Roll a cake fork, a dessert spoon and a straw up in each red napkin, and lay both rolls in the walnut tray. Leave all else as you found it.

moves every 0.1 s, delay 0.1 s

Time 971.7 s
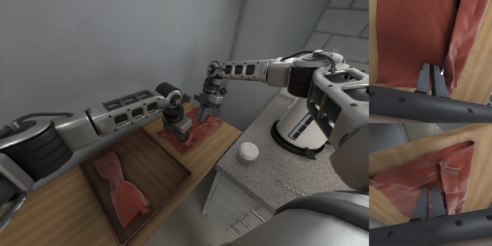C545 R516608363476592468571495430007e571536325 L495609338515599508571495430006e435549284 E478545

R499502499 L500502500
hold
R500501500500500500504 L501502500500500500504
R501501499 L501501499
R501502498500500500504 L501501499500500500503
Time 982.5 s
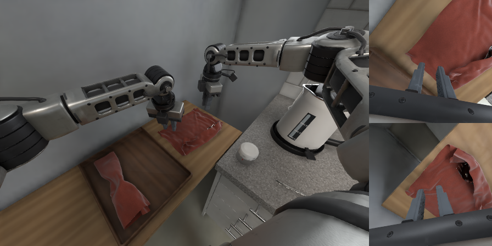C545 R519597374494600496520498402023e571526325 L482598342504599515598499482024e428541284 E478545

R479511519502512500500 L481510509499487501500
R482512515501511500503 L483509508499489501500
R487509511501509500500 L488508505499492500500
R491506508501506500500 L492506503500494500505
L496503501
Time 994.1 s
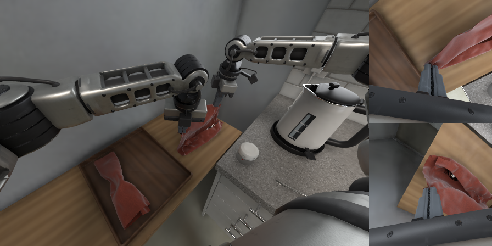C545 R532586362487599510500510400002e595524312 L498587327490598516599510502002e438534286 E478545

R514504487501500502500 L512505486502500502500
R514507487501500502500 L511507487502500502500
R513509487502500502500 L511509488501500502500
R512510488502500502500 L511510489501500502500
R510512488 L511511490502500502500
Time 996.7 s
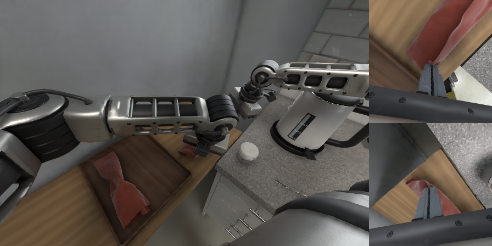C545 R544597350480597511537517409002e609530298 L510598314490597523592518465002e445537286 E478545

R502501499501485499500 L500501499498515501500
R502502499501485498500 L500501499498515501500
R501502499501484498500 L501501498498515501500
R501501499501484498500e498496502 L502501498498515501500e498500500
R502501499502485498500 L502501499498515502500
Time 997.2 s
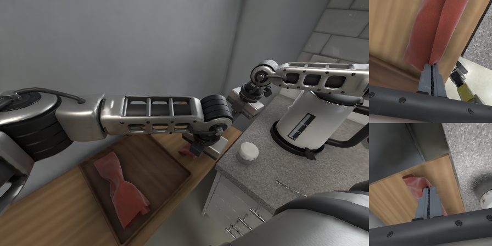C545 R545598349481598507563518424002e609529299 L510599314494597521578518439002e443536286 E478545

R501501499502485498500 L501501499498515502500
R501502499502485498500 L501501499497515502500
R501502499502485497500 L500501499497515502500
R501502499502485497500 L501502499498515502500
R501502499502485497500 L501502499497515502500
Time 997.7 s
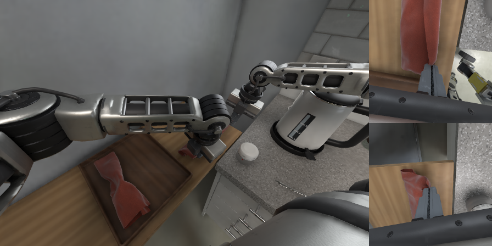C545 R546599349483598505582517446002e608529300 L510599313496598518556517419002e443536286 E478545

R502502500502485497500 L501502499497515503500
R502502500502485498500 L501502499498515503500
R501502499503485498500 L501502498497515503500
R501502499503485497500 L501502498497515502500
R501502499502485497500 L500502499497515502500
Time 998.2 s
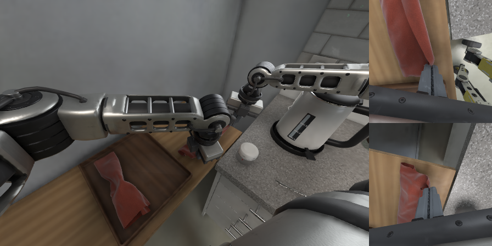C545 R546600348487599505595514472002e608530300 L511601312496599514530515406002e444536286 E478545

R501503499502485497500 L500503499497514503500
R501503499502486498500 L501503498498513503500
R501502499502488498500 L501503498498512502500
R501502499501491498500 L500502499498509501500
R500502499501494499500 L500502500499506501500
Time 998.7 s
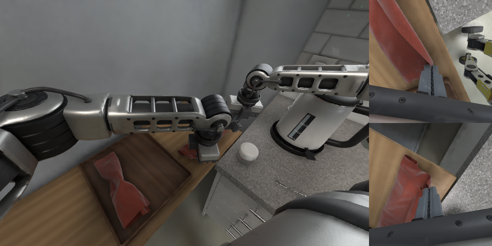C545 R547601348490599506599511498002e607530301 L511602312495599511505511401002e445536286 E478545

hold
R500500499500499500500 L501500500500501500500
hold
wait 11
R500501500
R501502500 L500501500
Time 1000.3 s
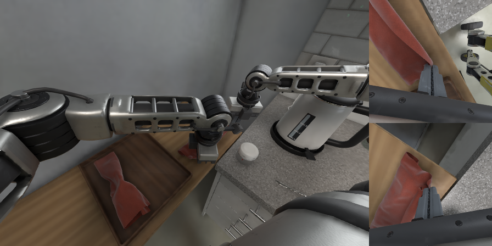C545 R547602347490599506599510502002e607530301 L512602312495599510501511401002e446536286 E478545

R501504499 L500503499499500500500
R501505499500500499500 L501505498499501499500
R501506499499500499500 L501506498499501499500
R501506498499500499500 L501506499499500499500
R502506498 L501506499
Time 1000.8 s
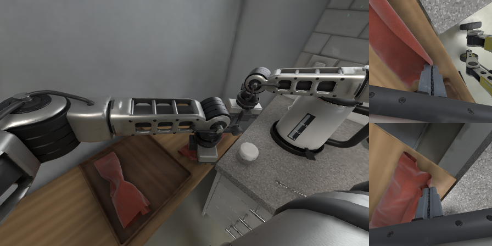C545 R547604347491599505600509502002e607530301 L512604311496600509501509400002e446538286 E478545

R502506499500500499500 L502506498499500499500
R502506499 L502505499
R501505499499500499500e498497502 L501505500e501502500
R501504499 L501504500e501504500
R500502500 L501502500499500499500e500504500
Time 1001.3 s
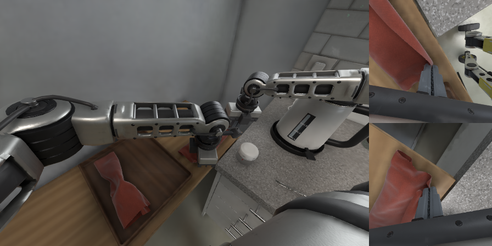C545 R548607346493600504600507501002e606530302 L513607311497600508501508400002e446539286 E478545

L500500500e500503500
L499500500500500500500
R500501500 L500500500
hold
R500500500500500500514 L500500500500500500508
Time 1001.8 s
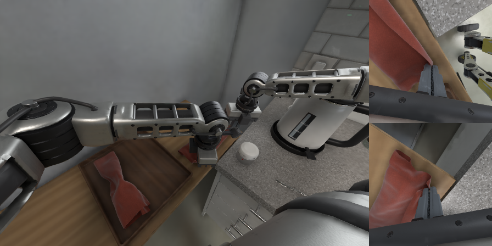C545 R548607346493600504600507501002e606530302 L513607311498600507501507400002e446540286 E478545

R500500500500500500508
hold
hold
R500500500500500500509 L500500500500500500508
hold
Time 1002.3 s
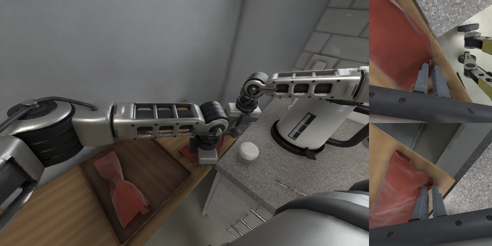C545 R548607346493600504600507501009e606530302 L513607311498600507501507400018e446540286 E478545

hold
hold
hold
hold
R501497500 L500497499
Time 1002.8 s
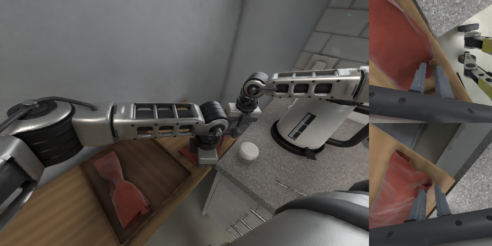C545 R548607346493600504600507501018e606530302 L513607311498600507501507400018e446540286 E478545

R502493500500500500505 L501493498499500500505
R502489500499500500500 L501490498
R502487500498501499500 L500488497499500499500
R502487501498504499500 L499488498499496498500
R501487502498508499506 L497490499500491497506
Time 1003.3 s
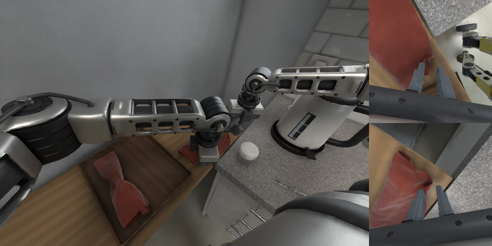C545 R549602346493600502600507500023e607529301 L513602309499600506502506400023e444537286 E478545

R501488504498511499500 L496491499500488497500
R499490506498513499505 L495491500499487497505
R497491508498514500500 L492492502499487497500
R496492509498513500504 L490493504499487498504
R495493509498512499500 L490495504500488498500
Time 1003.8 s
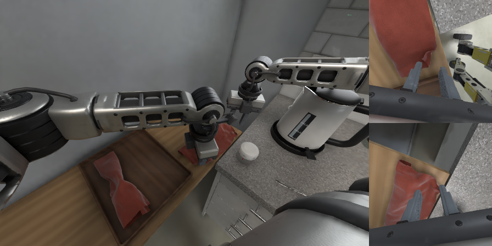C545 R549596349494600500597505477038e605527303 L510597310503600505525504403038e439536286 E478545

R495495509498511499500 L491497504500490498500
R495497507498508500500 L493498504500492498500
R496499505499506500500 L495499503500494499500
L497500502
R500500500500501500505 L499501501500500500505
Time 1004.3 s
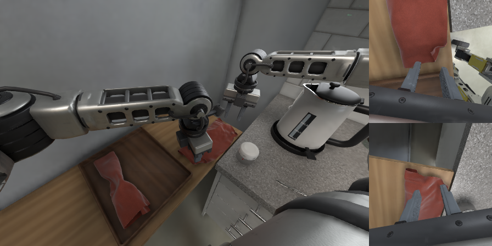C545 R546594353495600498592503462038e602526307 L506596312505600506540503408038e435536285 E478545

R500500500
R500500500500500500497 L500500500
L500500500500500500497
hold
hold
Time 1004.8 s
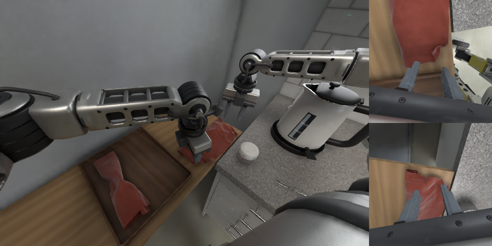C545 R546594353495600498592503461040e602526307 L506596312505600506540503408040e435536285 E478545

R499501501500501500500 L499500501499498500500
R497503502500503500505 L497501503499496500504
R495504504500506499500 L495503505499493500500
R494505506500509498505 L493504506499491501503
R493506506500510498500e492496507 L492505508498490501500
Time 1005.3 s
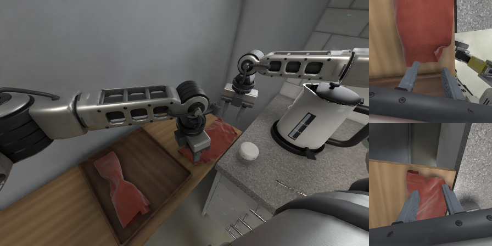C545 R545596354496600498589503455050e599526309 L504597313504600505547502412047e434537285 E478545

R493507506501511499505 L491505509498489501503
R493507507501512499500 L491506509498488501500
R494507507500511498504 L492506508498488501503
R493506507500510498500 L493505508498489501500
R494506506501509499500 L493504507498491501500
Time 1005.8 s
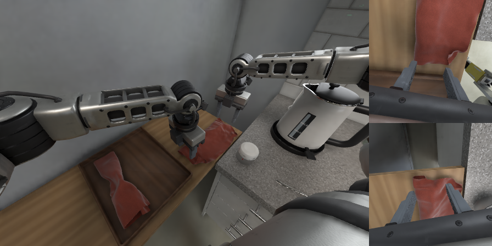C545 R541599358499600499578500438059e594526313 L499600318502600502565500424053e434538285 E478545

R495505504501507500500 L495503505499493501500
R497503502500505500500 L496502504499495501500
R498501501
R499500500500501499504 L499500501500500500504
L500500500
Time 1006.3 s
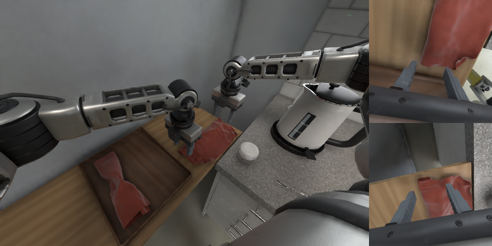C545 R539601359500600500572500430062e592526315 L497601320500600499572499430053e434539285 E478545

R500500500500500500497
hold
L500500500500500500504
L500500500500500500504
L500500500500500500497
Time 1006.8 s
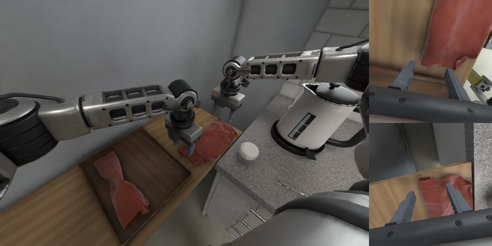C545 R539601359500600500572500430060e592526315 L497601320501600500571499430057e434539285 E478545

hold
hold
R500501500 L500502500
R500503501 L500504500
R500505501 L499506501
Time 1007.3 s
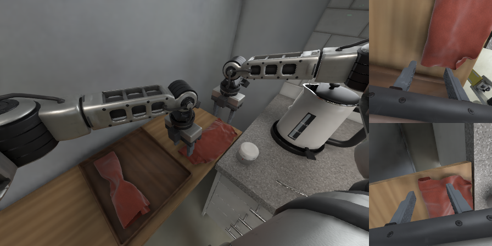C545 R539602360500600500572500430060e592527315 L497602320500600500571499430054e434539285 E478545

R500507500 L499507501
R499509500 L499508500
R498511500 L500509500
R499511500501500500500 L500510500
R500509500 L500509500501500501500
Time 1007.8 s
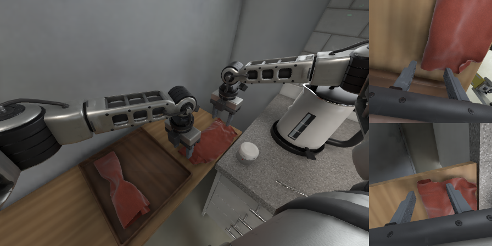C545 R538607360500600500572500430060e591528316 L497607321501600500571499430054e435542285 E478545

R500506500 L500506500
R499504500 L500503501
L500502501
hold
hold
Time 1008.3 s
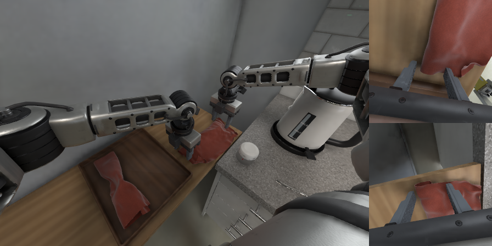C545 R538609360500600500572500430060e590529316 L497609321500600500571501430054e435542285 E478545

hold
R500500500
R500501500 L500500500
L500501500
R500501500
R500502500500500500497 L500502500500499500497
hold
R500501500 L500501500
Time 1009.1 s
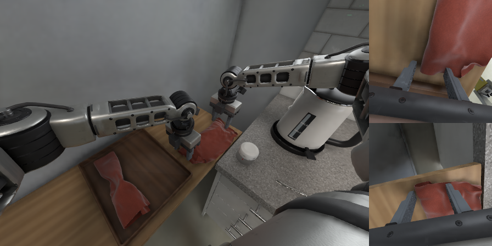C545 R538610360500600500572500430057e590529316 L497609321500600500572500431051e435543285 E478545

R500501500 L500501500
R500502500500500500497 L500501500500501500497
hold
R500500500500500500497 L500501500500500500497
R500500500
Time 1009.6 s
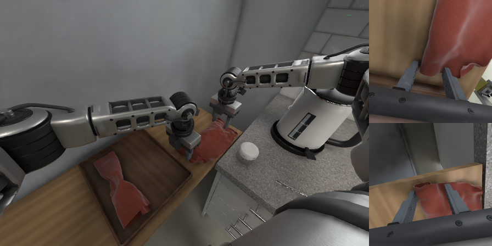C545 R538610360500600500572500430051e590530316 L497610321500600500572500430045e435543285 E478545

R500501500500500500497 L500501500
R500502500 L500501500
R500502500 L500502500
hold
R500502500500500501497 L500502500500500500497
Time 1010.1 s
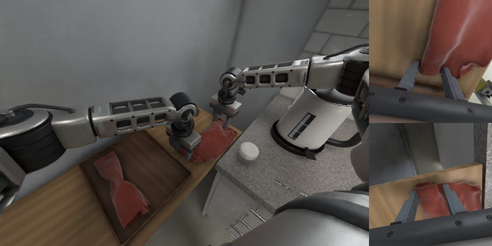C545 R538610360500600500572500430048e590530316 L497610321500600501572500430045e436543285 E478545

hold
R500502500500500500497 L499502501500500500497
hold
R500501501 L499501501
hold
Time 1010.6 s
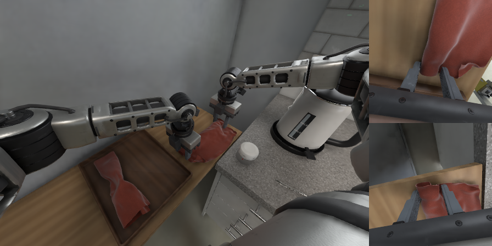C545 R538610360500600500572500430042e590530317 L497610321500600500572500430039e435543285 E478545

R500501500500500501497 L499501500500500501497
R500502500
R500502500500500500497 L499501500500500500497
R500501500
hold
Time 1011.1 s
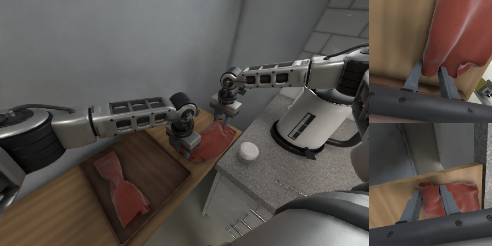C545 R538610360500600500572500430036e590530316 L497610321500600500572500430033e435543285 E478545

L500502501
R500502500500500500497 L500501501500500501497
hold
R500501500500500500497 L500501500500500500497
hold
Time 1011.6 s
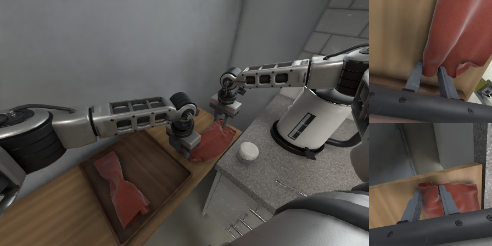C545 R538610360500600500572500430031e590530316 L497610321500600500572500430027e436543285 E478545

hold
hold
R500501501500500501497 L499502501500500500497
hold
R500502501500500500497 L499501500500499501497
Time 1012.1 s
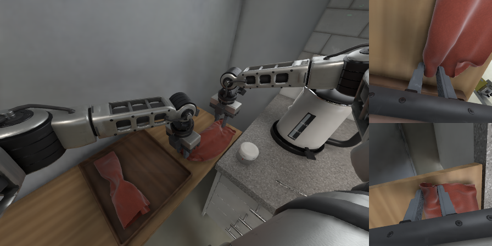C545 R538610360500600500572500430028e590530316 L497610321500600500572500430025e435543285 E478545

L500501500
R500501500 L500501500500500500500
hold
R500501500500500500497 L500501500500500500497
hold
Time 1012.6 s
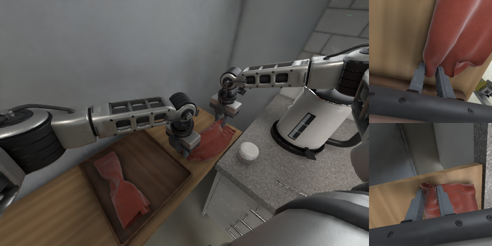C545 R538610360500600500572500430022e590530316 L497610321500600500572500431019e435543285 E478545

R499502500500500500497
hold
R500501500 L500502501
hold
R500501501500500501497 L500501500500500500497
hold
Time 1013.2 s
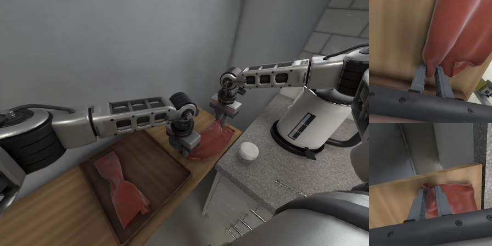C545 R538610360500600500572500430016e590530316 L497610321500600500572500431019e436543285 E478545

R500502501500500500497 L500501501500500500497
R500502500
R500501500
hold
R500501500500500500497 L500501500500500500497
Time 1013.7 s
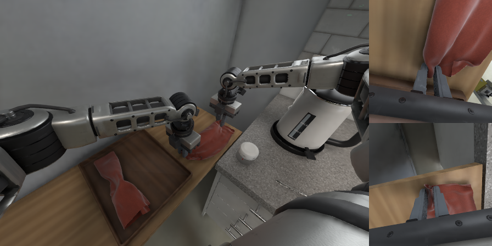C545 R538610360500600500572500430013e590530316 L497610321500600500572500431013e436543285 E478545

hold
R500502501500500500497 L499501500500500501497
hold
R500501500500500500504
hold
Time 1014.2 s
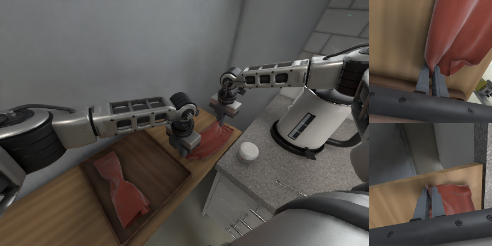C545 R538610360500600500572500430009e590530317 L497610321500600500572500431007e436543285 E478545

R500501500500500500497
hold
R500501500500500500505 L500501501500500500505
hold
L500501500
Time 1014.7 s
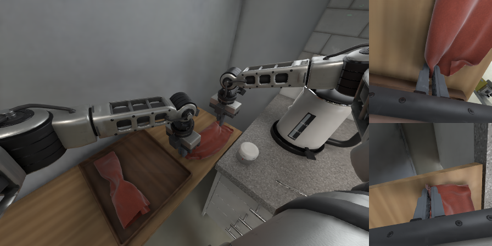C545 R538610360500600500572500430010e590530316 L497610321500600500572500431012e436543285 E478545

R500501500500500500497 L500501500500500500497
hold
R500501501500500500505 L500501500
hold
hold
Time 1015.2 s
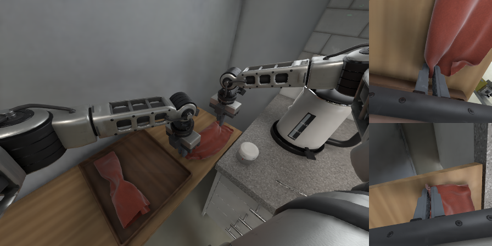C545 R538610360500600500572500431010e590530316 L497610321500600500572500431009e436543285 E478545

R501501500500500500497
hold
L500501500500500500497
R500501500500500500497
hold
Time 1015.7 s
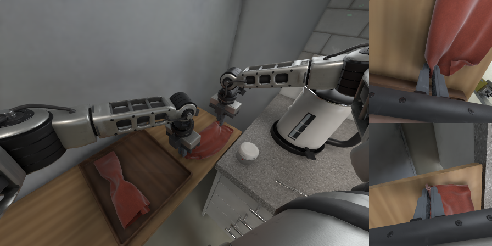C545 R538610360500600500572500431003e590530316 L497610321500600500572500431007e436543285 E478545

hold
hold
hold
R500501501500500500507
R500501501500500500490
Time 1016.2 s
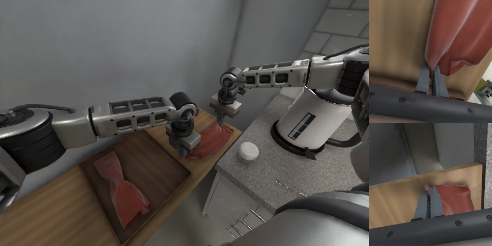C545 R538610360500600500572500431003e590530316 L497610321500600500572500431007e436543285 E478545

hold
hold
hold
hold
hold
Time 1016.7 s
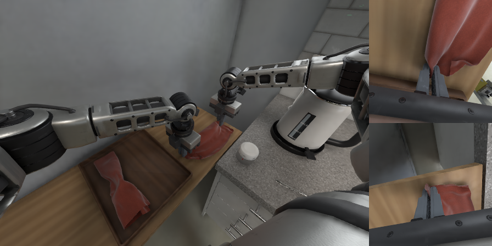C545 R538610360500600500572500431003e590530316 L497610321500600500572500431007e436543285 E478545

R500500500 L500500500
R500498500 L500498501
R501495500 L500495501
R500493500 L501493500
R500492500 L501492500
R500491500500501501500 L500491500
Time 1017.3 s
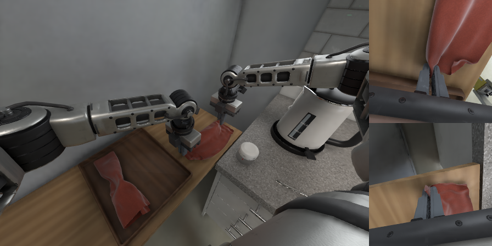C545 R538608360500600500572500431003e591529316 L497608321500600500572500431007e436542285 E478545

R499490500 L499490500500501500500
R499490500 L499490500
R500490500 L499490500
R500490500 L500490499
R500490501 L501491499
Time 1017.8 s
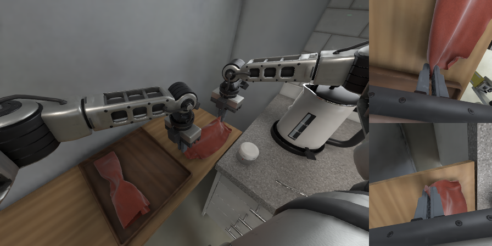C545 R538602359499600500571501430003e592527315 L497602321500600500571500430007e435539285 E478545

R500492501 L501493499
R501494501 L500495500
R501496500 L500496500
hold
L500499500
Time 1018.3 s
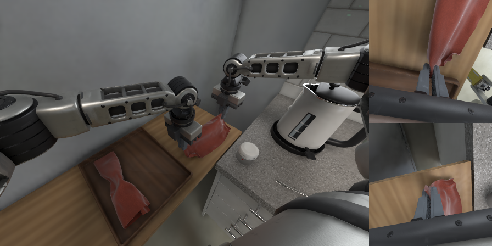C545 R538599360499600500571501430003e592527315 L497599321500600500571500430007e435538285 E478545

hold
hold
R499496500500501500500 L499496501
R499491499 L498492501500501500500
R498486498500502500500 L496487501500503500500
R498484496500504500500 L494484502500504500500
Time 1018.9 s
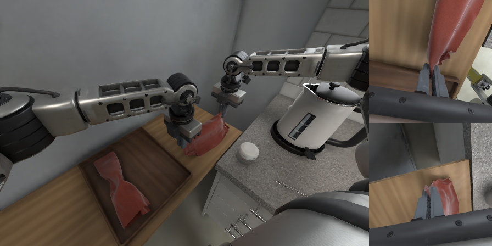C545 R538596359499600500570501429003e593526314 L496596321500600500570500429007e434536285 E478545

R499485495500506500500 L491485503500505500500
R500487495500507500500 L490488504500507500500
R500490493500508500500 L489490505500508501500
R499493492500509501500 L488493506501509502500
R499494491500510502500 L487494506501510502500
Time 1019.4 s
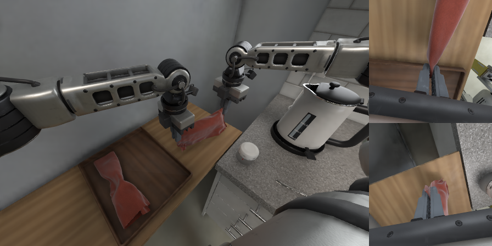C545 R537590356499600501559501420003e595524312 L491590324499600501560501420007e430532285 E478545

R498495489501511503500 L486495506501511502500
R498496488501511503500 L487495507501511502500
R497496488501511502500 L488496508501511503500
R497497488501511502500 L488498508501511503500
R497499488501511502500 L488500507502510502500
